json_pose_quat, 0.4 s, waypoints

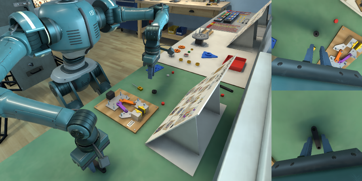R 516 -327 833, 0 0 -100, 4 -100 0, 29. L 438 120 937, 0 0 -100, 23 -97 0, 20. Base. Camera 796 -446 1352, -50 61 -61, 79 62 -2
{"right": {"position": [0.516, -0.327, 0.833], "rotation": [0.001, 1.000, 0.022, -0.001], "gripper": 0.029}, "left": {"position": [0.438, 0.120, 0.937], "rotation": [0.001, 0.993, 0.118, -0.001], "gripper": 0.020}, "base": [0.000, 0.000, 0.000]}

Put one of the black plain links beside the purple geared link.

{"right": {"gripper": 0.000}}
